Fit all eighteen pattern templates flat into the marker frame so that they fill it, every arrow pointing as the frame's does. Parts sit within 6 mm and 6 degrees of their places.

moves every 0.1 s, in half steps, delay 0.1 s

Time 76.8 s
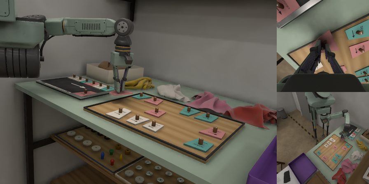C515 R481560491500600500590499543011e391509492

R395494544
R389504543
R391508543500498502500
R393506546
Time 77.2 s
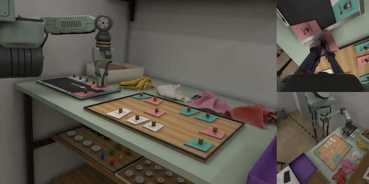C515 R459560500501600500590499543011e371512483

R401508544500498502500
R411512541e441488448
R430522533500498502500e456482457
R452526521e469496471
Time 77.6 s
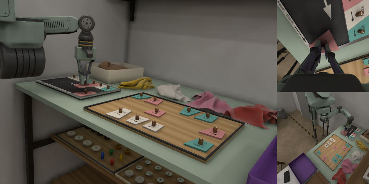C515 R441562508500600500589500545011e358512473

R473528509e480514484
R485524505e489510491
R494516501e496508498
R498510502e498508500
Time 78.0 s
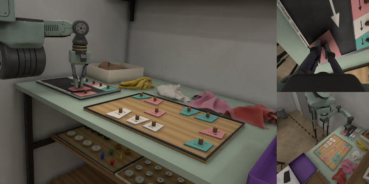C515 R437567509500600500589500545011e356514470

Re498504500
R500502500
R500502500
hold
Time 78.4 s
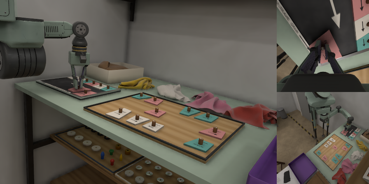C515 R437568510500600500589500545011e356515471

hold
hold
R500502500
R500504500
R500506500
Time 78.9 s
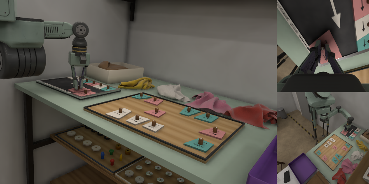C515 R437569510500600500589500545011e356515471

R500508500
R498506500
R496504498
hold
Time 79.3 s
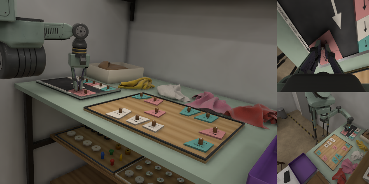C515 R436570509500600500589500545011e355516470

hold
hold
R500500500500500500520
hold
hold
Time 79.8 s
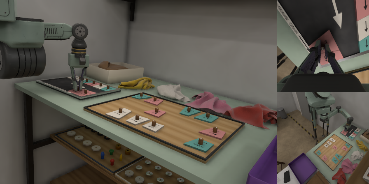C515 R436570509500600500589500545014e355516470

hold
hold
hold
hold
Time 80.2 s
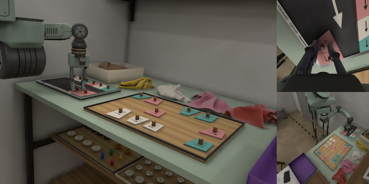C515 R436570509500600500589500545031e355516470

hold
R502494500
R504484500
R510470497
R520460496
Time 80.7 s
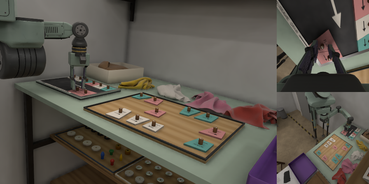C515 R437567509500600500589500545031e356514471

R543462494
R565470492
R590480489
R604488484500502500500
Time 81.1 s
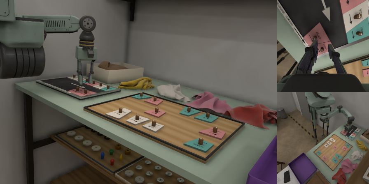C515 R449560508500600500589500545031e365510478

R618494484
R624498486
R628498485500502498500
R626500482
